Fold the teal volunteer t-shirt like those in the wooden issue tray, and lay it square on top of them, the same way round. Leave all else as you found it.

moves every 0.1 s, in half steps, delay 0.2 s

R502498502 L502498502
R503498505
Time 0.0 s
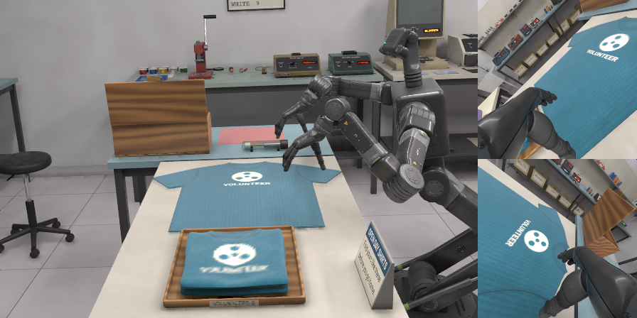C518 R545661824500600500401500517096t515488623i521606624m504606625r487607622l472604602e592627896 L546658716500600500598500483096t515512623i521394624m504394625r487393622l472396602e617662680

R505498507 L503496507 B500502501
R506498511 L503496513 B501503502
R507498516500502500500 L503496517500502500500 B501505503
R508498520 L502498521 B501506504
R511498527500502500500 L502498527500502500500 B502508505
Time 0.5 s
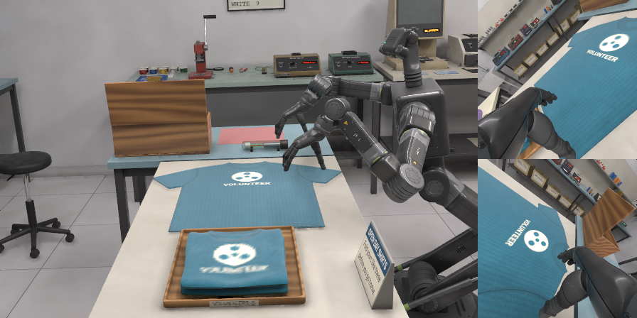C518 R545661825500600500401500517096t515488623i521606624m504606625r487607622l472604602e592627896 L546658716500600500599500483096t515512623i521394624m504394625r487393622l472396602e617662679

R514498530500502500500 L504498531500502502500 B502510506
R513498536500504500500 L503498535500504502500 B502511507
R514498538500504500500 L502498537500504500500 B502512508
R517496541 L503496542500504500500 B503513509
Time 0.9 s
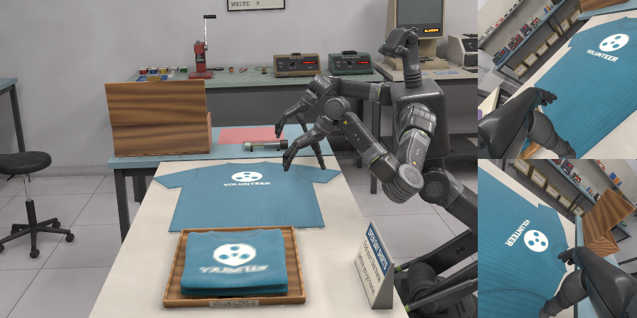C518 R545661825500600500401500517096t515488623i521606624m504606625r487607622l472604602e591627896 L546658717500600500599500483096t515512623i521394624m504394625r487393622l472396602e616661676

R518498547500504500500 L504496546500504500500 B503514509
R517498547500504500500 L503498548500504500500 B503515509
R519498550500506500500 L502498550500504500500 B503516510
R520498551500504500500 L504498550500504500500 B503517511
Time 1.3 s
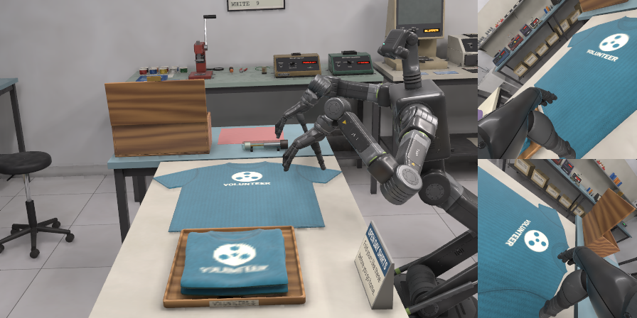C518 R545661825500600500401500517096t515488623i521606624m504606625r487607622l472604602e591627896 L546658716500600500598500483096t515512623i521394624m504394625r487393622l472396602e613661671

R521498553500504500500 L503498552502504501500 B504517511
R520498555500504500500 L503496557502504501500 B504517511
R520498555500504500500 L503496557500506500500 B504517511
R519498556500504500500 L502496557 B503517511
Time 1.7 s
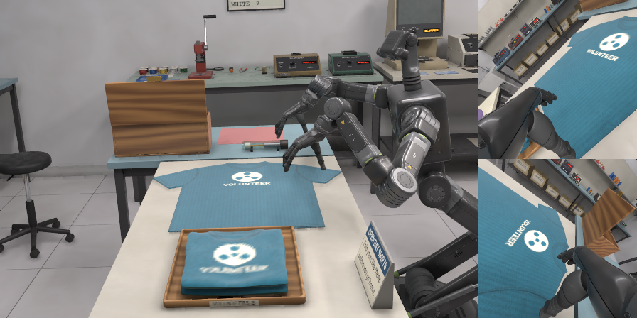C518 R545661824500600500402500517096t515488623i521606624m504606625r487607622l472604602e592628895 L546658716500600500599500483096t515512623i521394624m504394625r487393622l472396602e608661667

R520496554500506500500 L503498553500504500500 B503517511
R520498552 L503498553500504500500 B503517511
R520498550500504500500 L503498549500506500500 B503517510
R518500550500504500500 L503498549 B503516510
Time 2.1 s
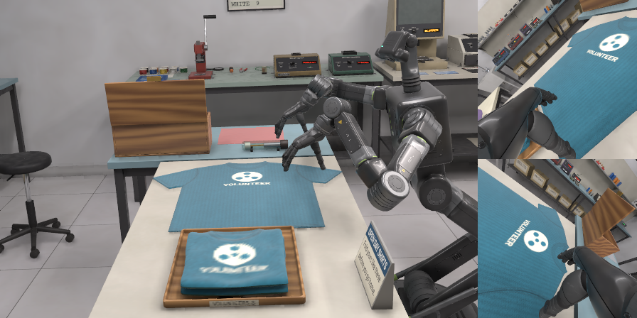C518 R545661825500600500401500517096t515488623i521606624m504606625r487607622l472604602e593629895 L546658717500600500599500483096t515512623i521394624m504394625r487393622l472396602e601662664

R519498546500504500500 L503498547500504500500 B503515509
R517498544500504500500 L502496543500504500500 B503513509
R515498541500504500500 L503496541 B503512508
R513498536 L503498535500504500500 B502511508
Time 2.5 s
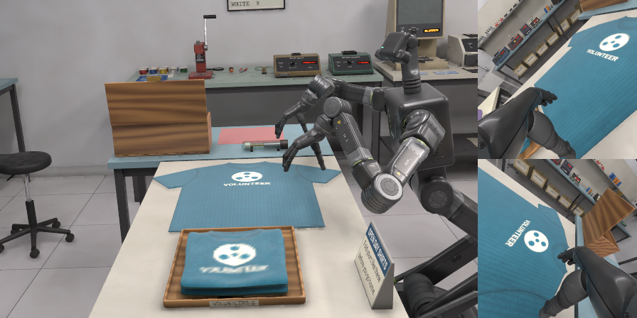C518 R545661824500600500402500517096t515488623i521606624m504606625r487607622l472604602e596630894 L546658716500600500599500483096t515512623i521394624m504394625r487393622l472396602e596663661

R512498532500502500500 L503498533 B502510506
R512498526500502500500 L503498527 B502509505
R511498521 L502498522502502501500 B502508504
R506500517501502498500 L500498517 B501506504
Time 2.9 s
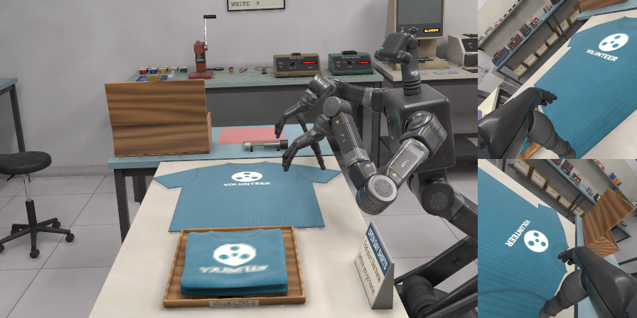C518 R545661825500600500401500517096t515488623i521606624m504606625r487607622l472604602e598630893 L546658716501600500598499482096t515512623i521394624m504394625r487393622l472396602e592663660

R506498513 L502498511 B500504503
hold
L502498505
L501498503
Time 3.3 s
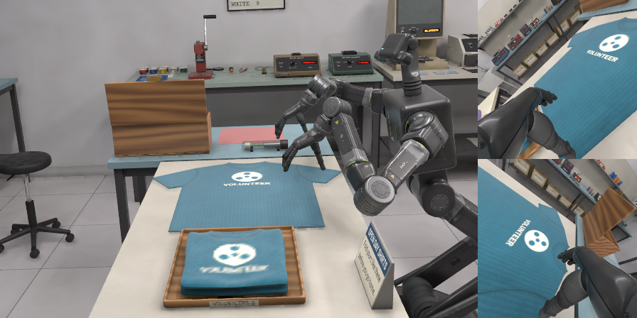C518 R545661824501600500402501517096t515488623i521606624m504606625r487607622l472604602e600630892 L546658716500600501598500483096t515512623i521394624m504394625r487393622l472396602e591663658

hold
hold
hold
R500500504500498500500t500501501i500499501m500498500r500498500l500499501 L498500493500498500500t500499500i500501500m500502500r500502500l500501501
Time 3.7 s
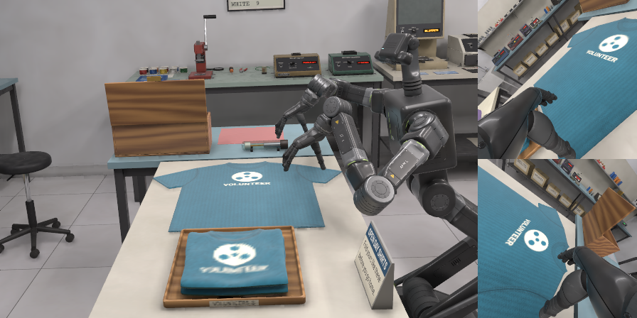C518 R546661825501600500402500517096t515488623i521606624m504606625r487607622l472604602e600630892 L546658717500600501598500483096t515512623i521394624m504394625r487393622l472396602e590663659

R496502511500496500500t500507501i500493501m500493500r500493500l500495503 L495502485500496500500t500493501i500507501m500507500r500507500l500505503e513490482
R490506520500494500500t500511501i500488501m500488500r500488500l500492504 L488506476500494500500t500489501i500512501m500512500r500512500l500508504e523480468
R488508525500492500500t500515501i500486501m500488500r500488500l500492504 L484510470499492502500t500485501i500514501m500512500r500512500l500508504e530474460
R486516531499490502500t500513500i500488500m500488500r500488500l501492504 L479518464500490500500t500487500i500512500m500512500r500512500l501508504e535478460
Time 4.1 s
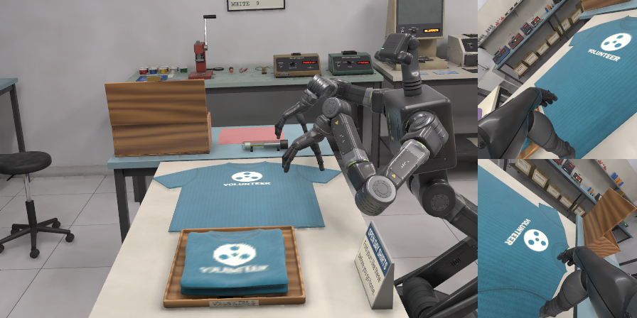C518 R545662826501600500401501516094t515492624i521601625m504602625r488602622l472601604e601631893 L545659715501600501599500484094t515508624i521399625m504398625r488398622l472399604e591663658

R483520534499490502500t500512500i500489500m500488500r500488500l501493503 L479522460500490500500t500488500i500511500m500512500r500512500l501507503e534488466
R482526536500490500500t500505500i500498500m500498500r500493500l501492502 L478528457500490500500t500495500i500502500m500502500r500507500l501508502
R483526534500490500500t501517499i500492500m500495500r500495500l500493501 L479530460499490502500t501483499i500508500m500505500r500506500l500507501
R483530532500492500500t500502500i500497500m500496500l500497500 L478532462499490502500t500498500i500503500m500504500l500503500
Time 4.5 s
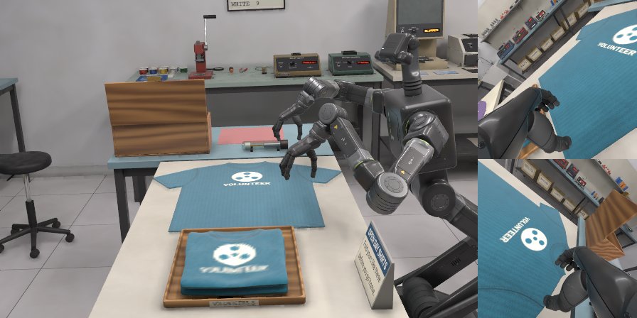C518 R542665831500600500400500510066t515507624i521587626m504588625r488588622l473592608e606633896 L541662709501600500599499490066t515493624i521413625m504412625r488411622l473408608e598659650

R487530529499492502500t500509500i500495500m500496500r500498500l499498500 L481534465499492502500t500491500i500505500m500504500r500502500l500502500
R488534525499494502500t499495500i500501500m500498500l500499500 L484538468500494500500t499505500i500499500m500502500l500501500
R488534525501496503500m500499500 L485540471500496500500
R490536522500496500500t500495500 L487542473500496500500
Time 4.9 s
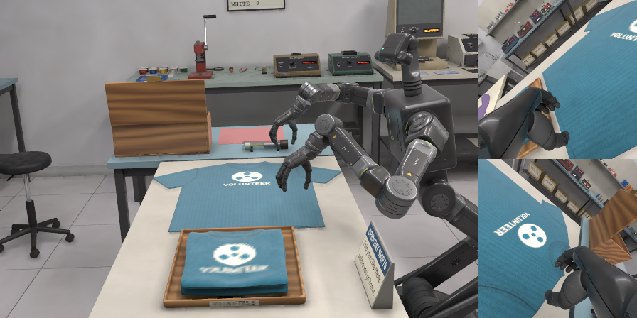C518 R538672838500600500400500503051t515516624i521581626m504583625r488583622l472585609e611635898 L536670700500600500600500497051t515484624i521419626m504417625r488417622l473414609e604660647

R490538520500498500500 L488542476
R492542516 L490546481t500501500e523520496
R494544515 L492550482e524522499
R496542511 L492548486
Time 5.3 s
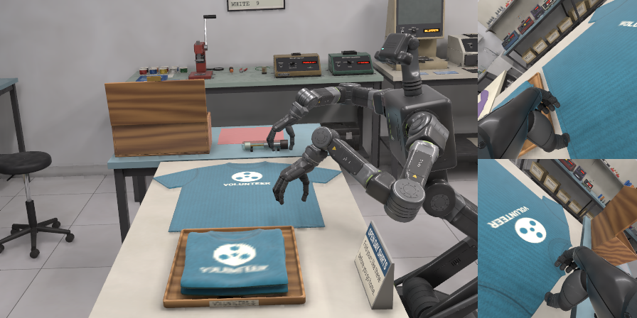C518 R535680843500600500400500501055t515512624i521582626m504582625r488583622l473585609e614637900 L534678695501600500600499499056t515488624i521418626m504417625r488417622l473415609e609662645

R496538509 L495542490
R498530506 L498534493
R499518504 L500524496
R502508501 L501512498
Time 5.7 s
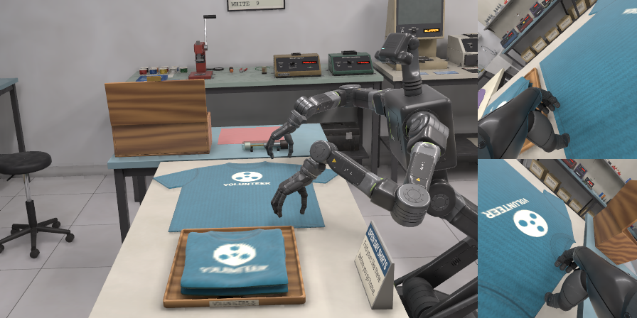C518 R534688845500600500400500501056t515512624i521582626m504582625r488583622l473585609e616639900 L532688693501600500600499499056t515488624i521418626m504417625r488417622l473415609e613666644

hold
hold
R502498501
hold
hold
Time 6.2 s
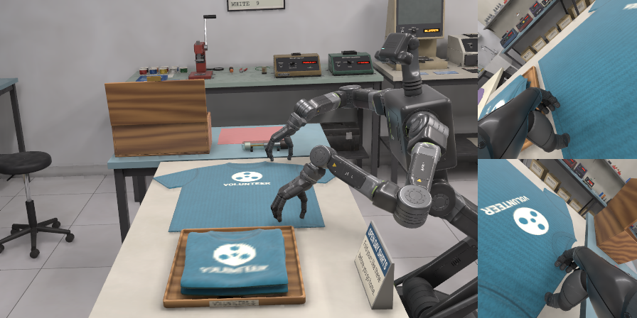C518 R534690845500600500400500501056t515512624i521582626m504582625r488583622l473585609e616640900 L532690692500600500600500499056t515488624i521418626m504417625r488417622l473415609e614667644

hold
R503496499 L503494499
hold
hold
R502496501
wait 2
R502500501 L502500501
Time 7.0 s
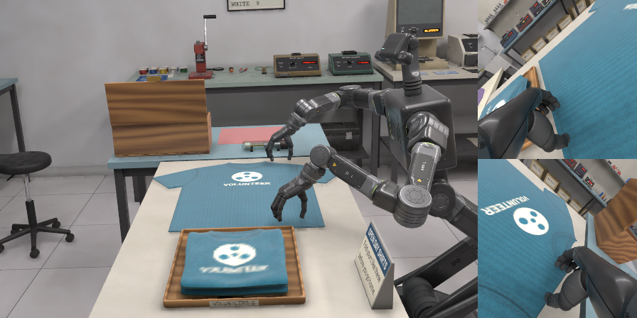C518 R534690845500600500400500501056t515512624i521582626m504582625r488583622l473585609e616640900 L532690692500600500600500499056t515488624i521418626m504417625r488417622l473415609e614667644

R502504501 L502502501
R503508499 L502506501
R503510499 L503510499
R503512499 L503514499
R502514501 L501514498
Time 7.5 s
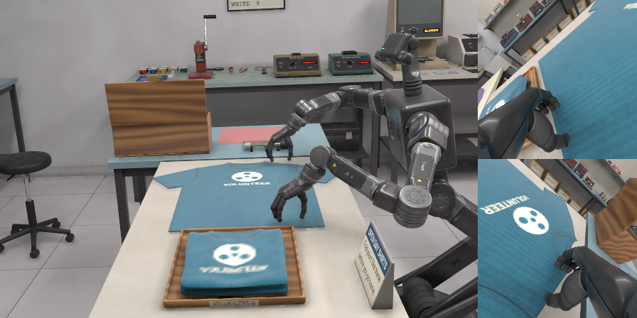C518 R534691845500600500400500501056t515512624i521582626m504582625r488583622l473585609e616640900 L532690692500600500600500499056t515488624i521418626m504417625r488417622l473415609e614667644

R502514501 L501512498
R502510501 L502510501
R500506500 L503510499
R501504498
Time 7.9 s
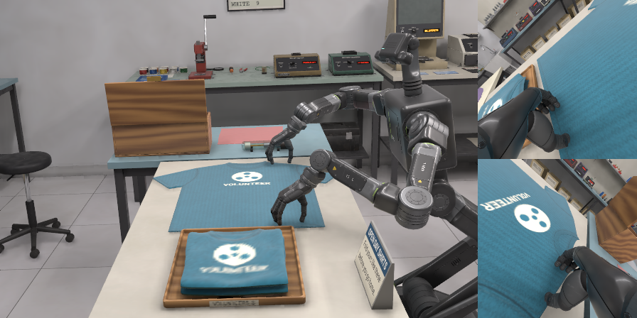C518 R534694845500600500400500501056t515512624i521582626m504582625r488583622l473585609e616641900 L532694692500600500600500499056t515488624i521418626m504417625r488417622l473415609e615668644

L503504499
R503502499
hold
Lm500501500
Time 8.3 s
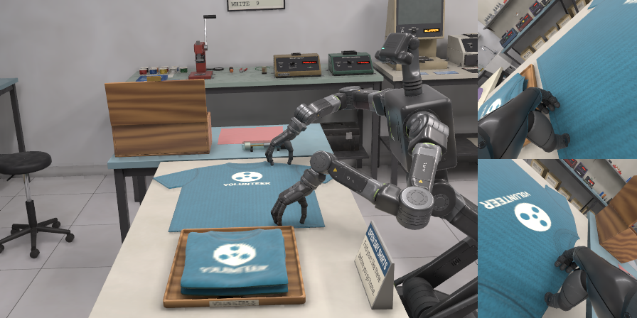C518 R534695845500600500400500501055t515512624i521582626m504582625r488583622l473585609e616642900 L532695692500600500600500499056t515488624i521418626m504417625r488417622l473415609e616668644

hold
Rt500505500i500495500m500495500r500495500l500495500 Lt500495500i500505500m500505500r500505500l500505500
hold
Rt500505500i500495500m500495500r500495500 Li500505500m500505500r500505500
Rt500504500i500495500m500495500r500495500l500496500 Lt500496500i500505500m500505500r500505500l500504500
Rt500504500i500494500m500495500r500495500l500495500 Lt500496500i500505500m500505500r500505500l500505500
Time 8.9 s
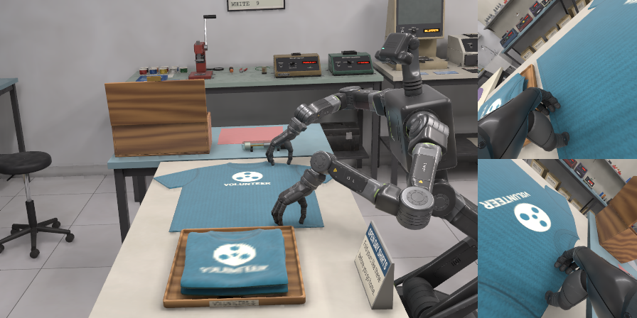C518 R534695845500600500400500501050t515514624i521579626m504579625r488579622l473581609e616642900 L532695692500600500600500499051t515486624i521420626m504420625r488421622l473419609e616668644

Rt500504500m500495500r500495500 Lt500496500i500505500m500505500r500505500
Rt500504500i500494500m500495500r500495500l500496500 Lt500496500i500505500m500505500r500505500l500504500
Rt500504500i500494500m500495500r500495500l500495500 Lt500496500i500506500m500505500r500505500l500505500
Rt500504500i500494500m500495500r500495500 Lt500496500i500505500m500505500r500505500
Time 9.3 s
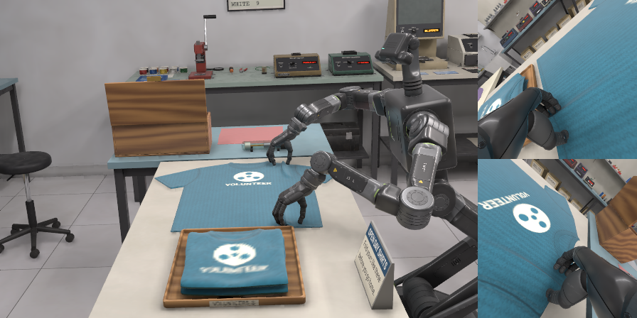C518 R534695845500600500400500501040t515519624i521573626m504573625r488573622l473575609e616642900 L532695692500600500600500499041t515482624i521426626m504426625r488427622l473425609e616668644

Rt500505500i500494500m500495500r500495500l500495500 Lt500496500i500506500m500505500r500505500l500505500
Rt500505500i500494500m500495500r500495500l500495500 Lt500496500i500506500m500505500r500505500l500505500
Rt500505500i500493500m500495500r500495500l500495500 Lt500496500i500505500m500505500r500505500l500505500
Rt499505500i500493500m500495500r500495500l500495500 Lt500495500i500506500m500504500r500505500l500505500
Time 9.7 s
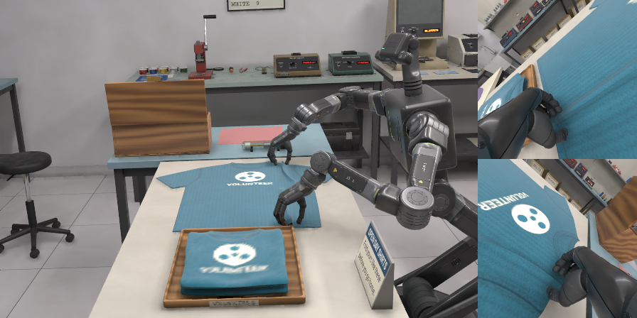C518 R534695845500600500400500501029t516523625i521567626m504567625r488567622l472570609e616642900 L532695692500600500600500499031t515478624i521432626m504432625r488433622l473430609e616668644

Rt499505499i500493499m500495500r500495500l500495500 Lt500495500i500506500m500504500r500505500l500505500
R502502501t499506500i500493499m500495500r500495500l500495500 Lt500495500i500506500m500504500r500505500l500505500
Rt500505500i500493500m500495500r500495500l500495500 Lt500495500i500506500m500504500r500505500l500505500
Rt500504500i500495500m500495500r500494500l500495500 Lt500495500i500506500m500504500r500505500l500505500
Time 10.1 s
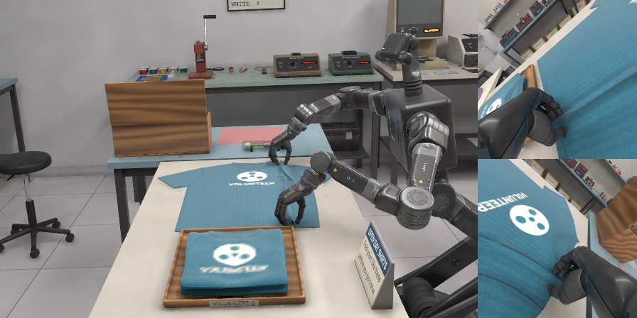C518 R534695845500600500400500501017t515528624i521559626m504561625r488561622l472563609e616642900 L532695692500600500600500499020t515473624i521439626m504437625r488439622l472437609e616668644

Rt500506500i500494500m500495500r500494500l500495500 Lt500495500i500506500m500504501r500505500l500505500
Rt500506500i500493499m500495500r500494500l500494500 Lt500494500i500507500m500504501r500506500l500505500
Rt500506500i500493499m500495500r500494500l500494500 Lt500494500i500507499m500505500r500506500l500506500
Rt500508499i500494498m500495500r500494500l500494500 Lt499494500i500507499m500505500r500506500l500506500
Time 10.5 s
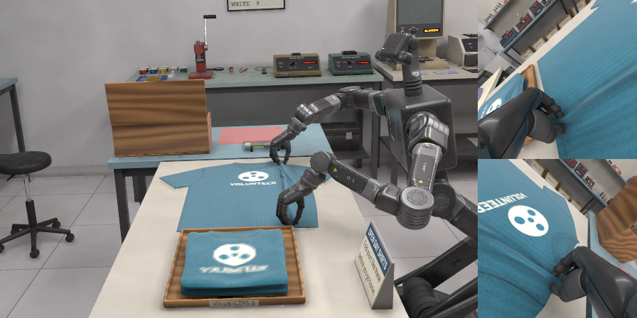C518 R534695845500600500400500501007t515532625i521554626m504555625r488554622l472557609e616642900 L532695692500600500600500499009t515468625i521445626m504443625r488445622l472443609e616668644

Rt500504499i500497499m500495500l501495500 Lt499493500m500505500r500505499l500506500
Rt500505498 Lt499497499m500505500
Rt501519494i499490496m500496497 Li500503499m500506500
Rt502531487i498484493m500493495 Lt500487497i499506498m500502499r500501500
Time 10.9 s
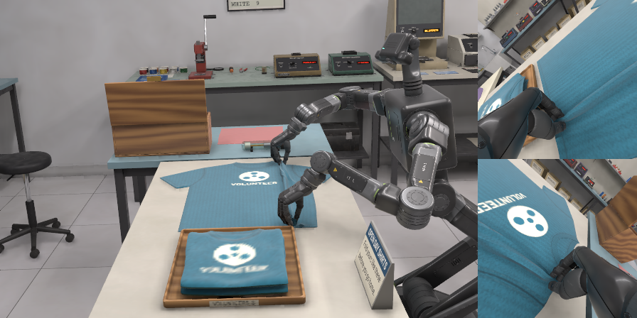C518 R534695845500600500400500501003t516533626i522552626m504551626r488548622l472551610e616642900 L532695692500600500600500499002t515465626i522449626m504448626r487451622l472449610e616668644

Rt504540481i497479490m501491494 Lt502473491i498512495m500504497
Lt504462483i497518491m500507495
Lt505460480i497522490m501509495
hold
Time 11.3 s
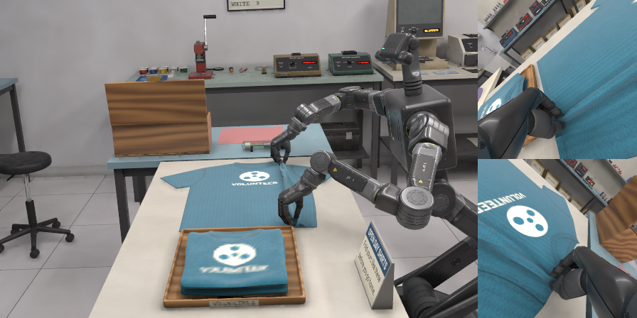C518 R534695845500600500400500501001t516535625i522551626m504551625r488547622l473549609e616642900 L532695692500600500600500499000t515463625i521449626m504450626r487453622l472451609e616668644

hold
Li496523489m500510494
hold
hold
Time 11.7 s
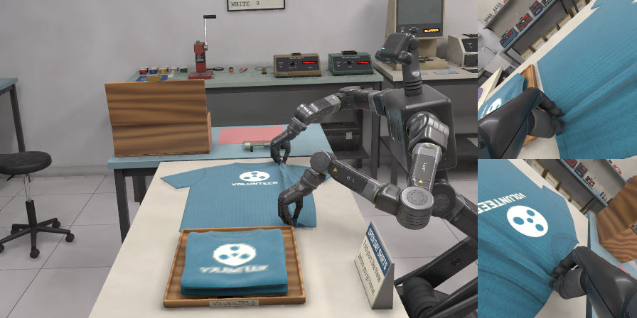C518 R534695845500600500400500501001t516536625i521551626m505552625r488547622l473549609e616642900 L532695692500600500600500499000t515462625i522449626m505450625r487453622l472451609e616668644

Lt505461480m501510495
hold
hold
hold
hold
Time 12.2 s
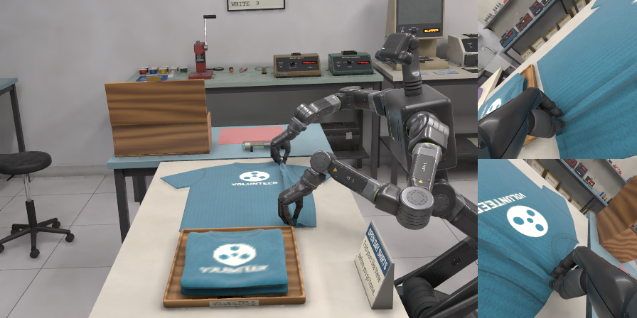C518 R534695845500600500400500501001t516536625i521551626m505552625r488547622l473549609e616642900 L532695692500600500600500499000t515462625i522449626m504450625r487453622l472451609e616668644

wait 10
R500494500 L500496500
R500486500 L500488500
R500472500 L502476501
R502462501 L503462499
R504452501 L503450499
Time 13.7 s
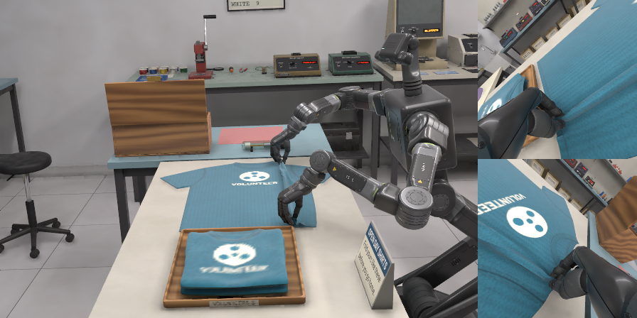C518 R534694845500600500400500501001t516536625i521551626m505552625r488547622l473549609e616641900 L532694692500600500600500499000t515462625i522449626m505450626r487453622l472451609e615668644

R504446501 L503444499
R502444501499500502500 L502444501499500502500
R503446499 L503446499500500504500
R503446499500500504500 L503448499500500504500
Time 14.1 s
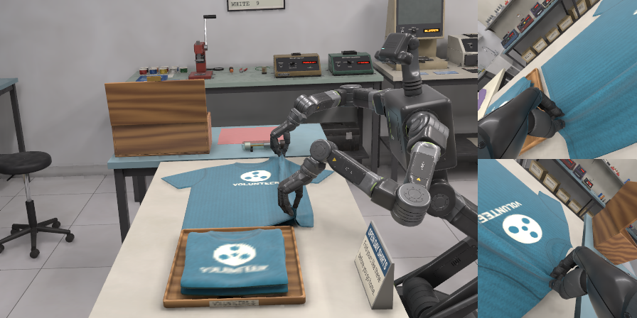C518 R534684845500600500400500501001t516536625i521551626m505552625r488547622l473549609e616639900 L532684692500600500600500499000t515462625i522449626m505450626r487453622l472451609e613666644

R503446499502500507500 L503446499500500506500
R504448501501500509500 L503448499499500508500
R504450501501500509500 L504450500500500511500
R504452501500500511500 L504452500500500511500
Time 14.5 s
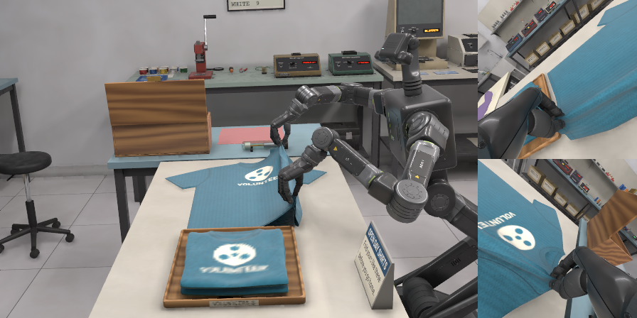C518 R534674845496600500400496501001t516536625i521551626m505552625r488547622l473549609e616637900 L532674692496600500600504499000t515462625i522449626m505450626r487453622l472451609e610663644

R503452499499500513500 L504454500502500511500
R502460501499500513500 L503458499502500511500
R502466501500500511500 L503466499500500511500
R504476501501500509500 L503474499499500508500
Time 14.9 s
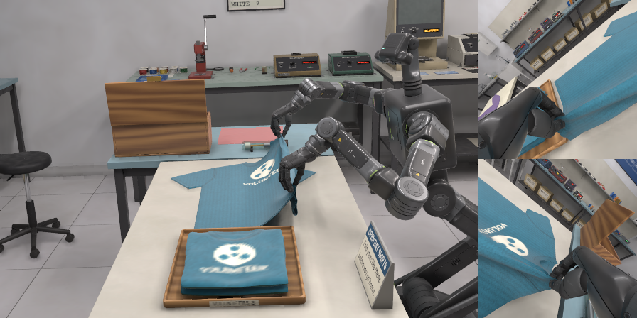C518 R534665845489599500401489501001t516536625i521551626m505552626r488547622l473549609e618635901 L532665692489599500599511499000t515462625i522449626m505450626r487453622l472451609e610660643

R504482501500500506500 L503482499499500508500
R502490501500500504500
R503494499 L503496499
hold
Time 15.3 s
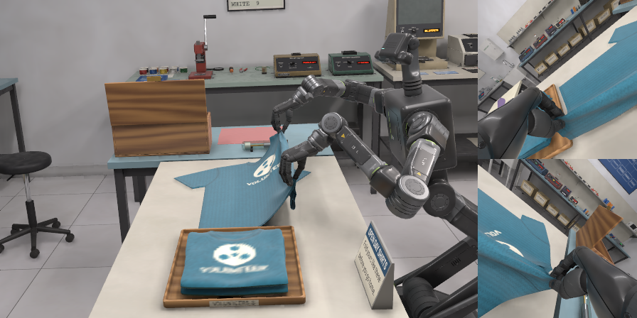C518 R534661846483599500401483501001t516536625i521551626m505552626r488547622l473549609e619634902 L532660692483599500598517499000t515462625i522449626m505450626r487453622l472451609e610659643

hold
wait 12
R502490501e500492500 L502490501
R502482501499500502500e502490501 L502482501501500503500
R502470501500500504500 L502470501500500504500
